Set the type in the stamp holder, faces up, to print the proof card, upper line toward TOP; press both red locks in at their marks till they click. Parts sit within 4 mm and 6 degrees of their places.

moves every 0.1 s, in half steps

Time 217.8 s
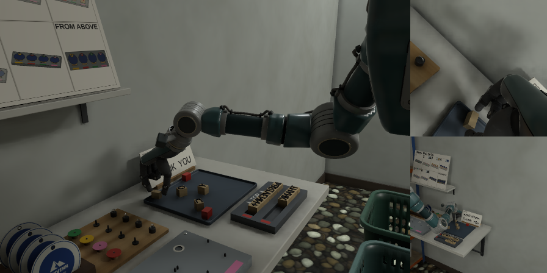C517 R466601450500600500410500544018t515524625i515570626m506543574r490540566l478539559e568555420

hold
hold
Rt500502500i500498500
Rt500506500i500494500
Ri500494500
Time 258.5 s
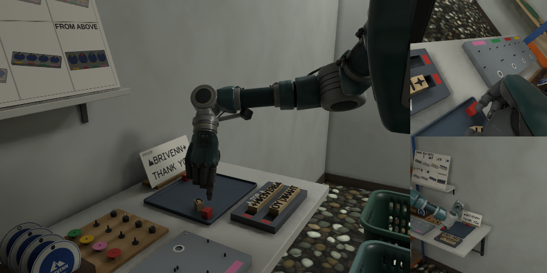C517 R500594431500600500494500400016t515525624i515569626m507543574r490540566l478539560e576535438

R478498502502466498500
R478500500502466498500
R478498500500466500500
R480500501500468500500
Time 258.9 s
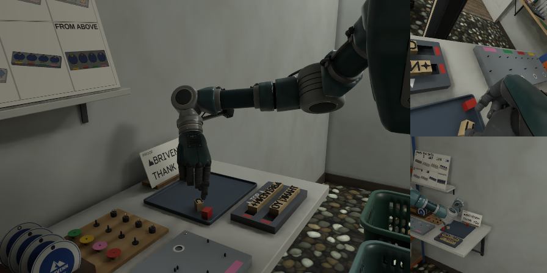C517 R495594432500600500519500402016t515525624i515569626m507543574r490540566l478539560e564535437

R486508502502476500500
R494516499502486500500
R500514498
hold
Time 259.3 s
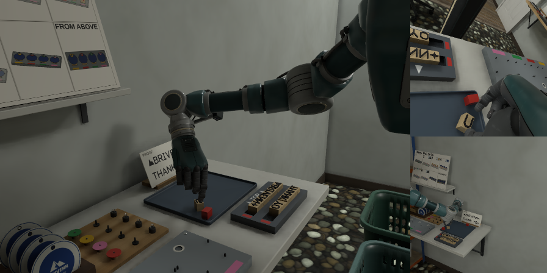C517 R493596433501600500531500405016t515525624i515569626m507543574r490540566l478539560e558535436

R501500496500500500500
R501498496
hold
R500502498
R500508498
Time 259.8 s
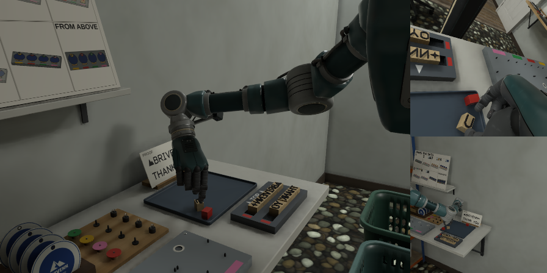C517 R493596433501600500531500405016t515525624i515569626m507543574r490540566l478539560e558535436

R499512496498500502500
R500510498
R500508500
R500508500
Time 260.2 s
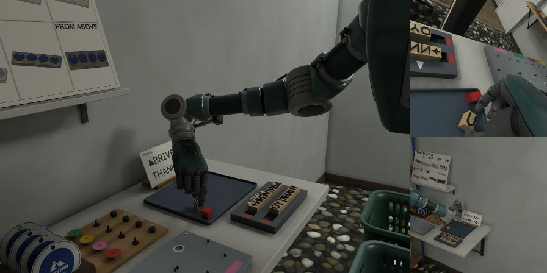C517 R493599433500600499531500405016t515525624i515569626m507543574r490540566l478539560e558536435

R502508498
R502506498
R502506500
R502504500
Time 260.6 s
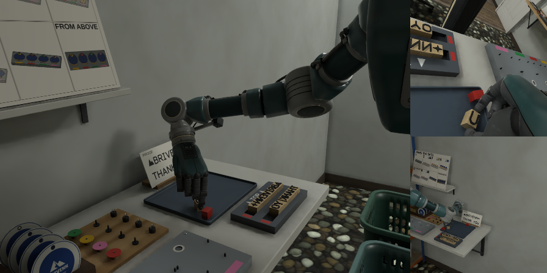C517 R493601433500600499531500405016t515525624i515569626m507543574r490540566l478539560e557537435

hold
hold
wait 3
R503498495
hold
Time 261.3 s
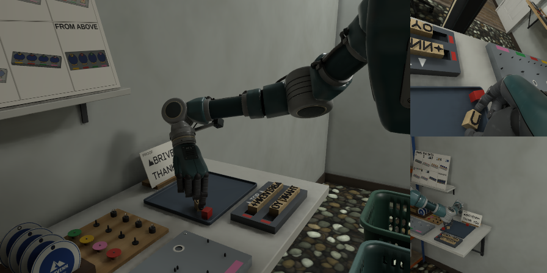C517 R493601433500600499531500405016t515525624i515569626m507543574r490540566l478539560e558537435

hold
hold
Rt500504500i500495499
Rt500505500i500493500
R502498498
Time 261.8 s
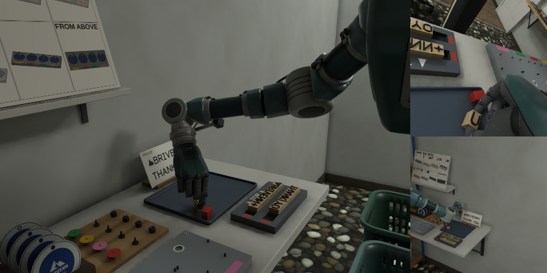C517 R493601433500600499531500405011t515528624i515565626m507543574r490540566l478539560e558537435

Rt500501500i500499500
Rt500504499i501496498
Rt500508498i501492497m500500497r500500497l501500498
Rt500510497i501490497
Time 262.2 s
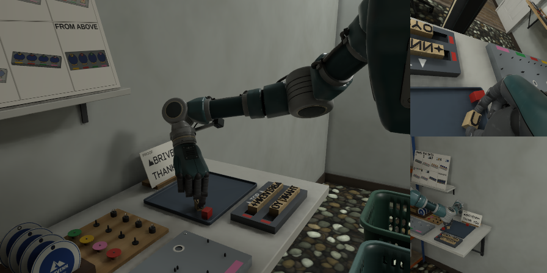C517 R493601433500600499531500405010t515529624i515564625m507544573r490540565l479539559e558537435

Rm500500497r500500497l501500497
Rt501509498m500500497r500500497
Rm500500497l501500498
Rm500500497r500500497l500500498
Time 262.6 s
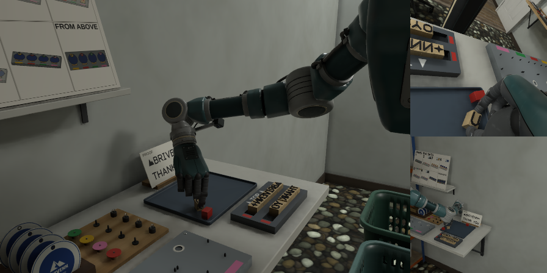C517 R493601433500600499531500405010t515529624i515563625m507544569r490540561l479539556e558537435

R500496498
R499484496m500500497r500501497l500500498
R501474496
R501472496m500500497r500501498l500501498
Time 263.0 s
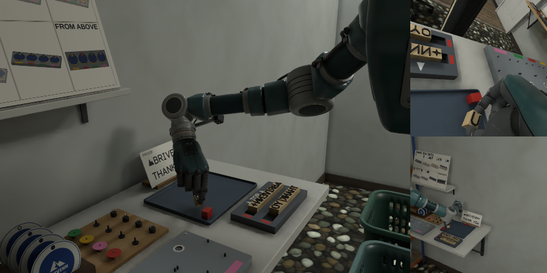C517 R494598433500600500531500405010t515529624i515563625m507544565r490541558l479539553e559536435

R501472496
R501472496500502500500m500501498r500501499
R508474497500510500500r500501499l500501499
R515484493500522500500
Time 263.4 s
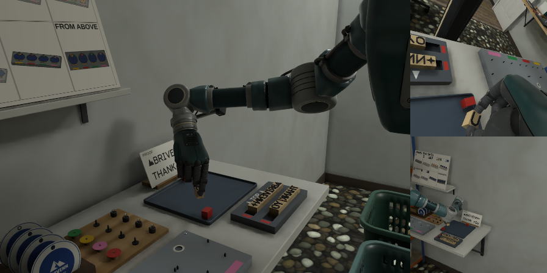C517 R494592432499600500526500404010t515529624i515563625m507545563r490542557l478541552e561535437

R520494488500532500500
R522498488500536500500r500501499l500501499
R521498490500536500500
R521498490500534500500e550492508
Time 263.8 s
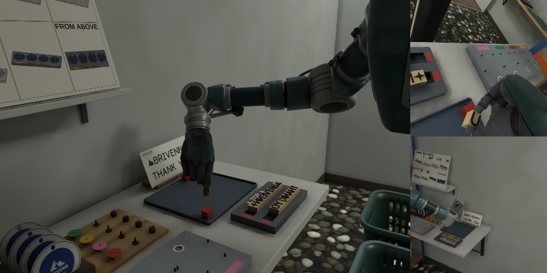C517 R499592431500600500500500400010t515529624i515563625m507545563r490543556l478542551e572535438

R521498492500534500500
R521498492500536500500
R521500490500536500500
R521500490500536502500
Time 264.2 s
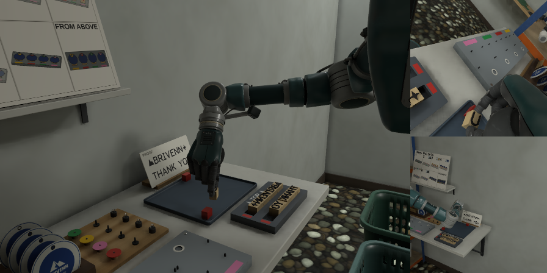C517 R503592429500600500477500403010t515529624i515563625m507545563r490543556l478542551e583533439

R521500490500536502500
R523500490500536500500
R523500490500536500500
R523498492500536502500
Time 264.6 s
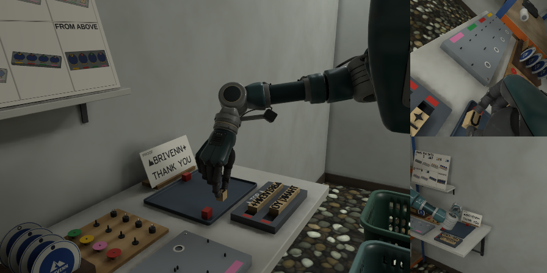C517 R508592428500600501449500414010t515529624i515563625m507545563r490543556l478542551e595530439

R523498492500534502500
R521500490500534500500
R518500489500536500500
R520498488500536500500
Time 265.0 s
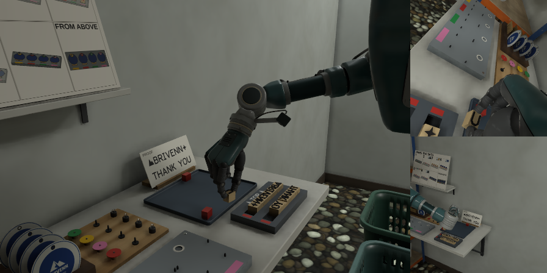C517 R512592426500600501428500431010t515529624i515563625m507545563r490543556l478542551e605523439

R523498490500536500500
R521498490502534502500
R521500490502534502500
R521500490500536500500
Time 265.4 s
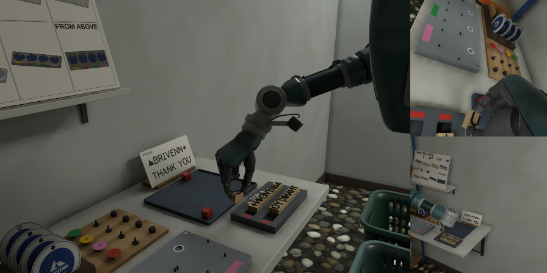C517 R517592425500600501412500452010t515529624i515563625m507545563r490543556l478542551e612514439

R521500490500536500500
R521500490500536500500
R521500490500536500500
R522500488500536500500
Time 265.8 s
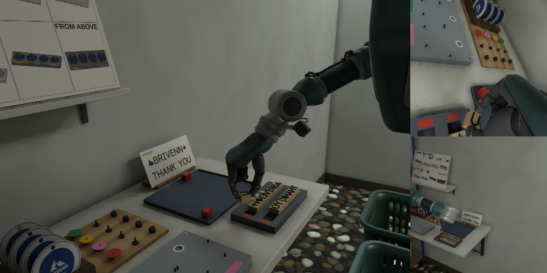C517 R521592423500600501403500477010t515529624i515563625m507545563r490543556l478542551e615506440

R522500486500536500500
R520500486500536500500e510480498
R520500488502536500500
R521498490502536500500
